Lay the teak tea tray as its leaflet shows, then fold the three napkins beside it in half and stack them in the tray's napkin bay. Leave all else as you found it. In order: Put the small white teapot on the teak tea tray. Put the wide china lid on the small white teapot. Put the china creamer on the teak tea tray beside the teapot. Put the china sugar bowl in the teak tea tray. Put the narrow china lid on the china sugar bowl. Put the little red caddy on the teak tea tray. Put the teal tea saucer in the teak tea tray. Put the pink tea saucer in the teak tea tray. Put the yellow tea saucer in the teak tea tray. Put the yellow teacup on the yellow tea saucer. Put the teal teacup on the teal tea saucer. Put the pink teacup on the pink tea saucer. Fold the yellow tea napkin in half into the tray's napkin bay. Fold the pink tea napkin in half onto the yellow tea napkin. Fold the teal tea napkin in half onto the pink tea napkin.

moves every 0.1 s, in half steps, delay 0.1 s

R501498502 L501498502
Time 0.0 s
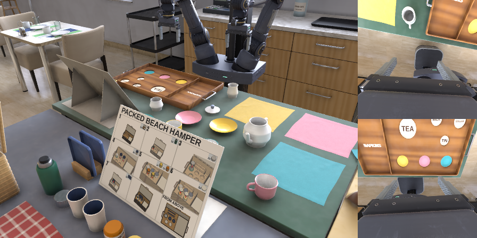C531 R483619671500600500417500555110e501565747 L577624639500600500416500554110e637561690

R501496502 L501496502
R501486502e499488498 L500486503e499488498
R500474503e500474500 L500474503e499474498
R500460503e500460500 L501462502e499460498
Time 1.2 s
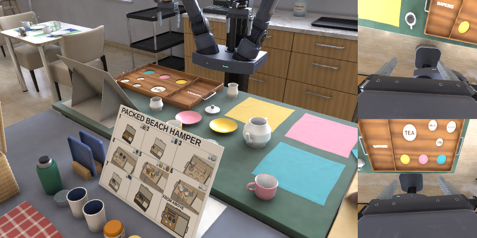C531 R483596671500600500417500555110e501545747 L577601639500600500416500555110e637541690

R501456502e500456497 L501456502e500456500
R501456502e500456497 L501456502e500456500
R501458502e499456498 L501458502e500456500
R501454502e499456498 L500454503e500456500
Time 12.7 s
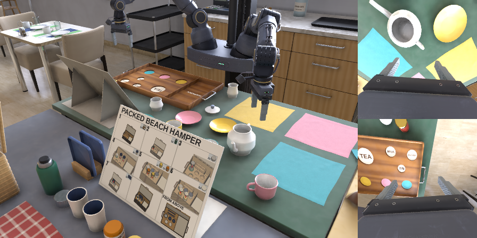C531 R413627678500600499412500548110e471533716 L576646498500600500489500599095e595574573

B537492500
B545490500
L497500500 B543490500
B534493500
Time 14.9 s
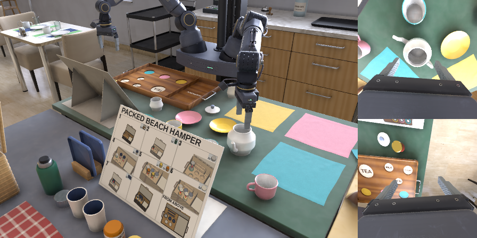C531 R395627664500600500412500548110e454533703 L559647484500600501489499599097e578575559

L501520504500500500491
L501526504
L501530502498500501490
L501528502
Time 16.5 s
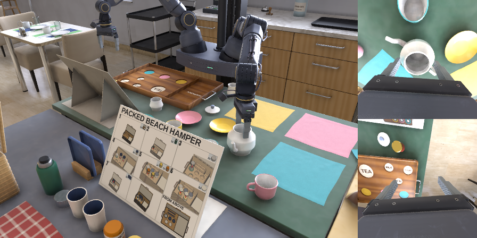C531 R395627664500600500412500548110e454533703 L559657485500600500489500599090e578578558

hold
L500498503500500500460
L501498502500500500460
L503498503500500500460
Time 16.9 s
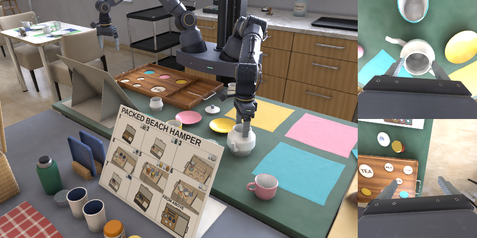C531 R395627664500600500412500548110e454533703 L559657484500600500489500599071e578578558

L503498503500500500490
L503498503500500500490
L501498502500500500490
hold
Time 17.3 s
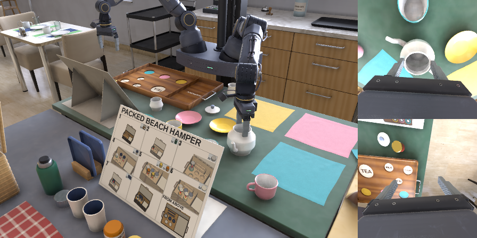C531 R395628664500600500412500548110e454533703 L559657484500600500489500599071e578578558

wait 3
L503496503
L503492503
L501484504
L500478503
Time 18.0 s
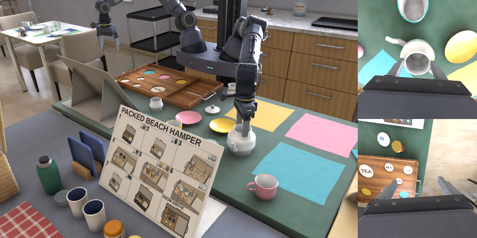C531 R395628664500600500412500548110e454533703 L559657485500600500489500599071e578577558

L501472504
L501468504
L501470504
L499476506
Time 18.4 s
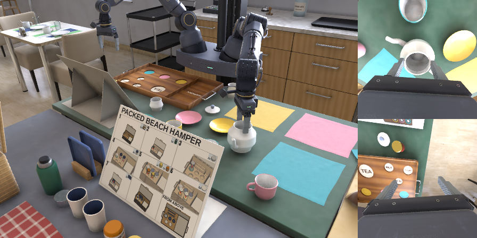C531 R395627664500600500412500548110e454533703 L559652485500600500489500599071e579574559

L501482504
L500484503
hold
hold
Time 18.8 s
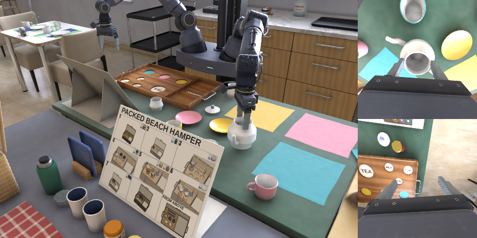C531 R395627664500600500412500548110e454533703 L559649485500600500489500599071e579573560

hold
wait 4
L501490507
L499484511
L498474517500498500500
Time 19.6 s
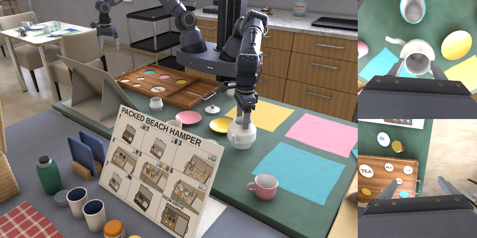C531 R395627664500600500412500548110e454533703 L559648486500600500489500599071e579571560

L496470524500496500500
L495462529
L494458533501496502500
L489456540501494502500
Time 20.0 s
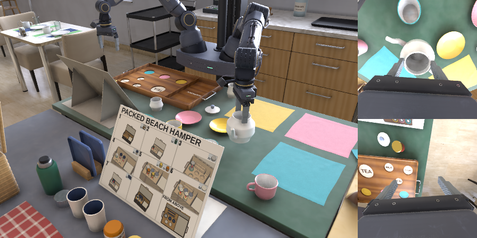C531 R395627664500600500412500548110e454533703 L557642491500600500486500599071e581562564

L481460546500492500500
L478468552500490500500
L473476555500486500500
L468486559500482500500
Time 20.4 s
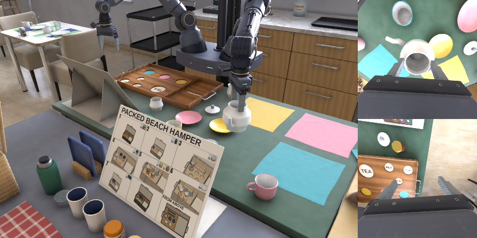C531 R395628664500600500412500548110e454533703 L553636500500600500480500598071e581551570

L463492559500482500500
L461496560501482502500
L463496559501484502500
L464496560500484500500
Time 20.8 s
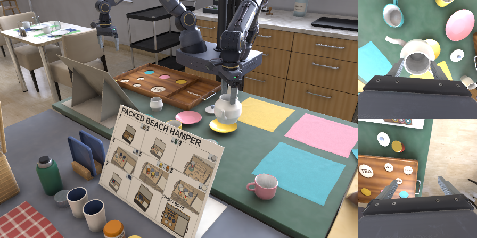C531 R395628664500600500412500548110e454533703 L545635513499600500466500594071e579544576

L462496561500482500500
L461496563500482500500
L463496559500482500500
L463496559502482499500
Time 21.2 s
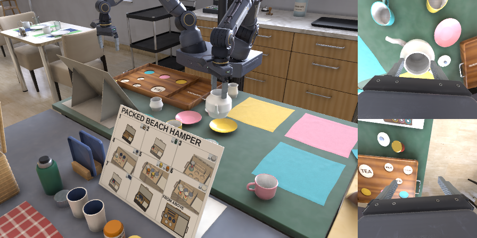C531 R395628664500600500412500548110e454533703 L537635525500600499454500589071e577538582

L463496559501482502500
L463496559501484502500
L462496561500484500500
L462496561500482500500
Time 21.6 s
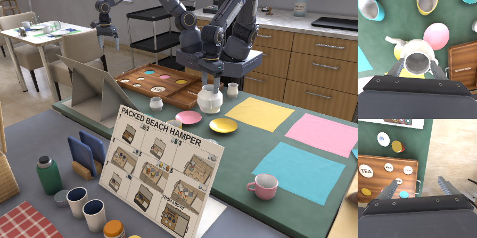C531 R395628664500600500412500548110e454533703 L529635537500600500443500582071e574534586

L462498561500482500500
L464498557502484499500
L463496559502484499500
L461496560501482502500
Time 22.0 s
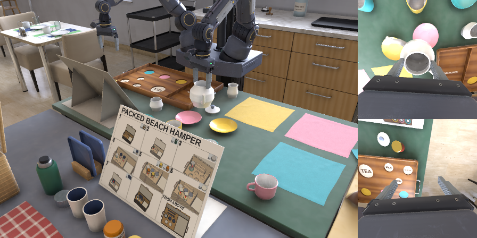C531 R395628664500600500412500548110e454533703 L521635548500600500435500576071e569532591

L463496559501482502500
L465498559500482500500
L464498557500484500500
L464498557500484500500
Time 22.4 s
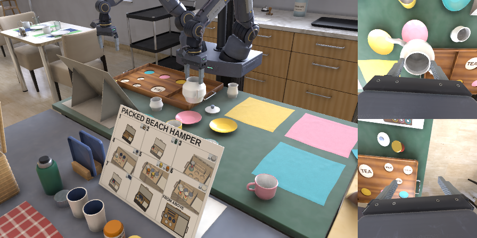C531 R395628664500600500412500548110e454533703 L512636561500600500424500565071e565530596

L463496559500482500500
L464496560500482500500
L464496557501484502500
L463496559501484502500
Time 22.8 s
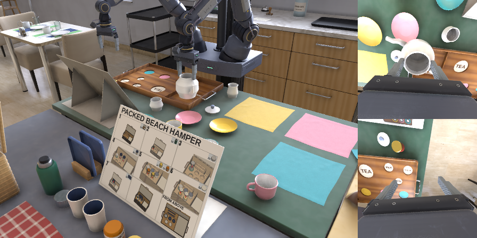C531 R395628664500600500412500548110e454533703 L505636572500600500417500556071e560528601

L464498560500482500500
L462498561500482500500
L463498559500482500500
L463496556501482502500
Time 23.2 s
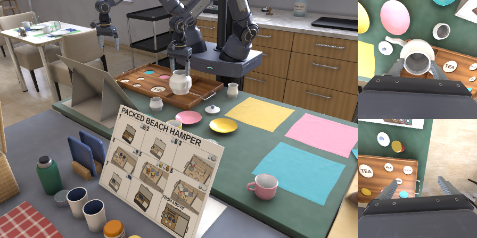C531 R395628664500600500412500548110e454533703 L497636584500600500411500545071e553528607

L464496557500482500500
L464496557500484500500
L464496560500484500500
L464496560501482502500
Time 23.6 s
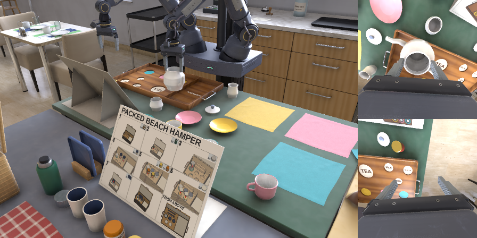C531 R395628664500600500412500548110e454533703 L489636596500600500406500534071e547528613

L464496560501482502500
L464498557498482501500
L464496557498482501500
L464496557500482500500
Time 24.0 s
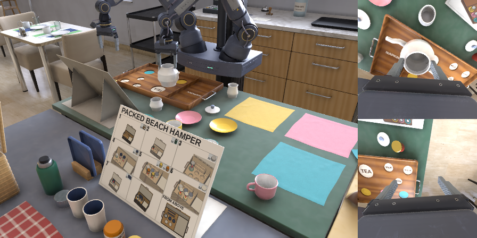C531 R395628664500600500412500548110e454533703 L480636609500600499402500519071e541530621

L464496557500484500500
L464498557500484500500
L466502556501484502500
L469510551501484502500
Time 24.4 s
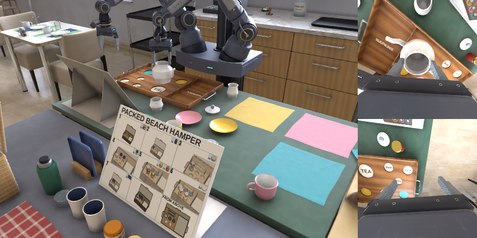C531 R395628664500600500412500548110e454533703 L472636620500600499400500509071e536532628

L474522541500488500500
L483532529500494500500
L489536519
L494536512
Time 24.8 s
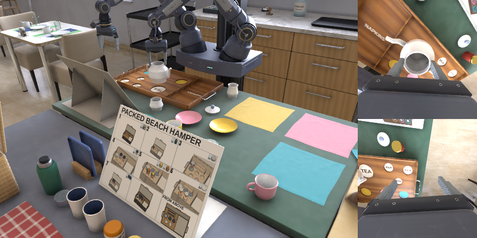C531 R395628664500600499412500548110e454533703 L467642628500600500400500501071e529537632

L496530508
L498522507
L498514504
L500506503
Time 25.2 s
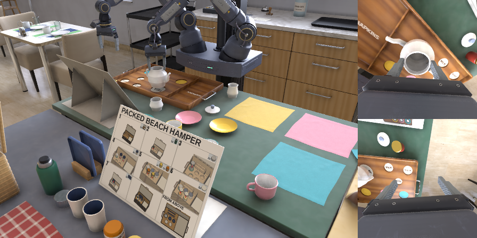C531 R395628664500600499412500548110e454533703 L466649629500600500400500502071e526540633

hold
hold
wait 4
L506496498
hold
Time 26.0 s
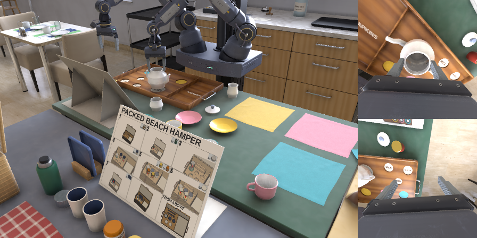C531 R395628664500600499412500548110e454533703 L466650629500600500400500502071e526540633

hold
hold
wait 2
L503500500
L502502499
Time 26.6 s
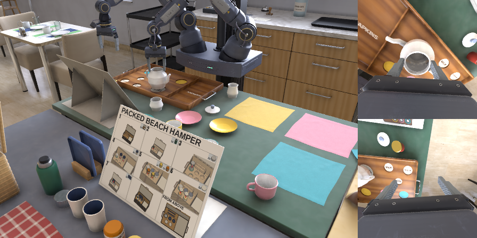C531 R395628664500600499412500548110e454533703 L466650629500600500400500502071e526540633

L502504499
L502504499
L503504500
L503504500500498500500
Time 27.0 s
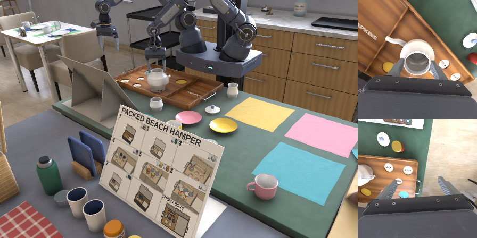C531 R395628664500600499412500548110e454533703 L466652629500600500400500502071e525541633

L503504500
L502504499
L502504499
L503504500
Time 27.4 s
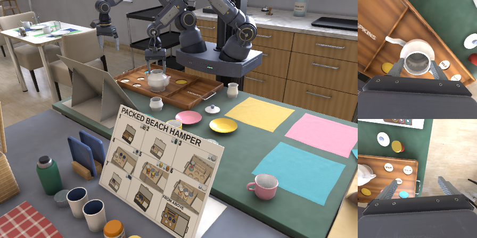C531 R395628664500600499412500548110e454533703 L466653629500600500400500501071e524542633

L503502500
L503504500
L503504500
L503504500
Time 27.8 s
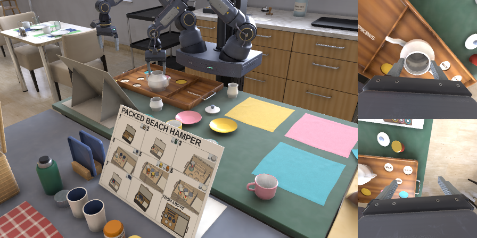C531 R395628664500600499412500548110e454533703 L466655629500600500400500501071e524543633

L503504500
L503496500
hold
hold
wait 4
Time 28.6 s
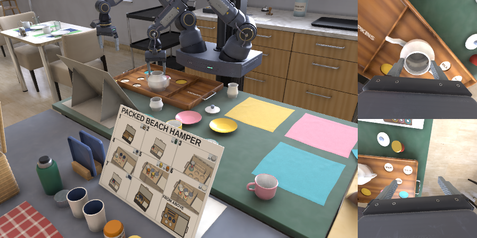C531 R395628664500600499412500548110e454533703 L466655629500600500400500501071e523543633

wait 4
L503496500500500500514
L503498500500500500505
L501500502
hold
hold
hold
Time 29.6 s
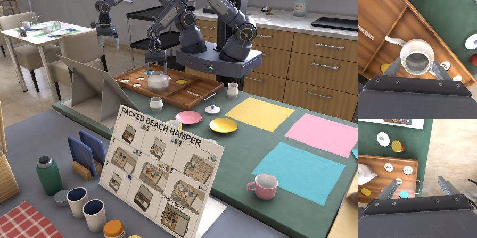C531 R395628664500600499412500548110e454533703 L465655629500600500400500501076e523543633

L504500499500500500512
hold
L503498500
hold
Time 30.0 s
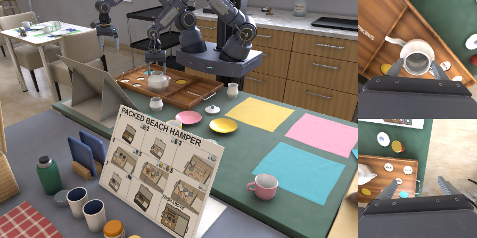C531 R395628664500600499412500548110e454533703 L466655629500600500400500501076e523543633

hold
hold
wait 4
L503488500
L503474500
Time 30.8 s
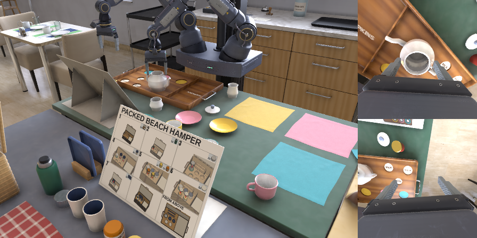C531 R395628664500600499412500548110e454533703 L466654629501600500400501501088e524543633

L503458500
L504446499
L511438494
L519440485500502500496
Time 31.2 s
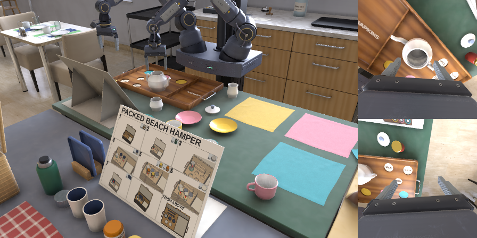C531 R395628664500600499412500548110e454533703 L466644628500600500400500501088e528538633

L534454472500506500500
L547472459500510500492
L559488452500512500500
L562498447500512500496
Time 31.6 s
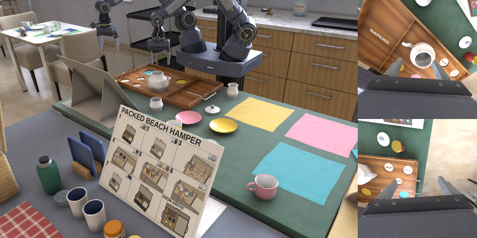C531 R395628664500600499412500548110e454533703 L475638621500600500400500507080e537531628

L566502444500512500500
L569502442500514500496
L567500443500514500500
L567500443500512500496
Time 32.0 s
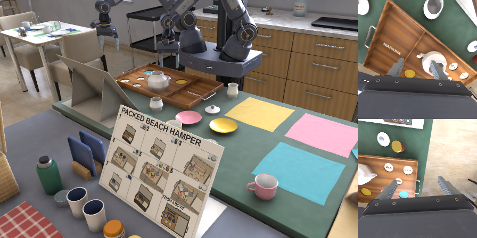C531 R395628664500600499412500548110e454533703 L488638609500600500401500517072e546527620

L567502443500512500500
L567502443500512500496
L567502443500514500500
L566502444500514500496
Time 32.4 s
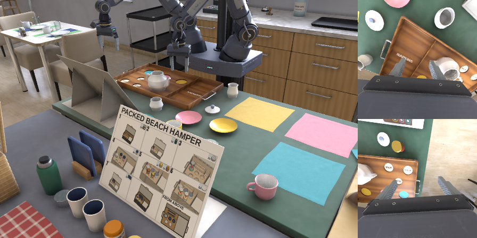C531 R395628664500600499412500548110e454533703 L501639597499600500403499526064e555525613

L567502446500512500500
L569502442499512498496
L569500442499512498500
L566502444500512500495
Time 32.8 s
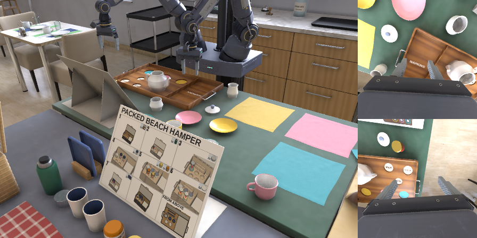C531 R395628664500600499412500548110e454533703 L516639584500600500406500535051e564524608

L566504444500512500500
L564510446500512500500
L558522451498510501500
L553536457498508501496
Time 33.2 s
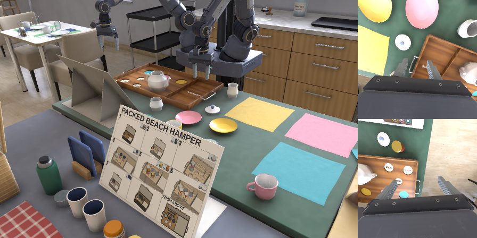C531 R395628664500600499412500548110e454533703 L527642574499600501409499542051e571524602

L546552465
L540562470
L534562475
L528550480
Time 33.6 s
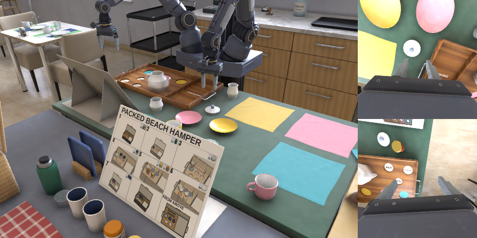C531 R395628664500600499412500548110e454533703 L535654567499600500410499544047e569529594

L520536486
L515528490500500500503
L509514495
L504504499
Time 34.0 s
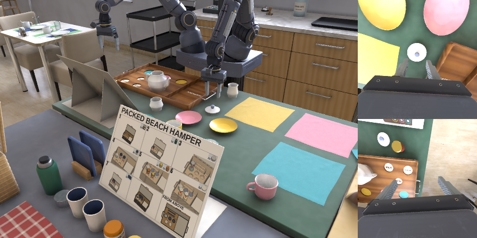C531 R395628664500600500412500548110e454533703 L538660565499600501410499544050e568533590

hold
L501498502500500500495
hold
hold
L503500500500500500505
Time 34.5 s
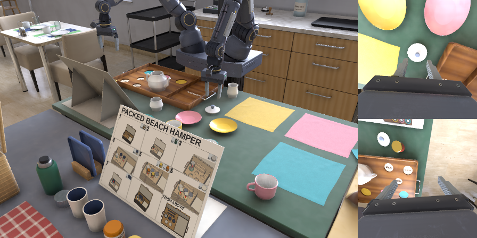C531 R395628664500600500412500548110e454533703 L538660565500600501410499544045e567533590

hold
hold
L501498502
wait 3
L502506499500498500503
L500514500500498500497
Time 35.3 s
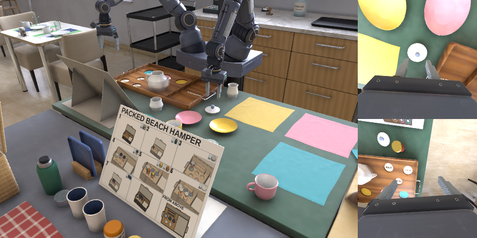C531 R395628664500600500412500548110e454533703 L538660565500600501410499543045e567533590

L501522502
L501528502498500501492
L503536500
L501542502500500500489
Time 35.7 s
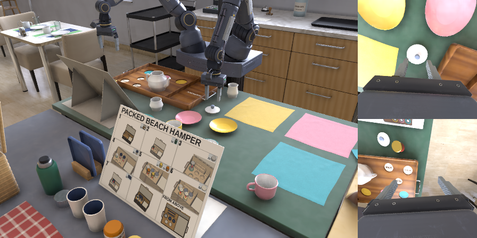C531 R395628664500600499412500548110e454533703 L538666565499600500410499543039e564537587

L500540500
L501534502
L501524502
L501516502
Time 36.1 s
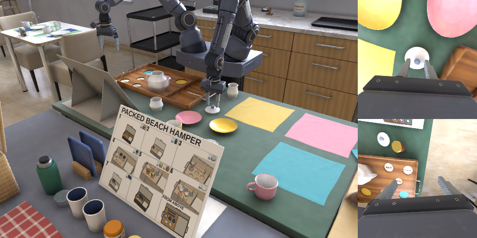C531 R395628664500600500412500548110e454533703 L538674565500600501410500543037e559542583

L502508499
L502502499497500500503
hold
L501498502500500500500
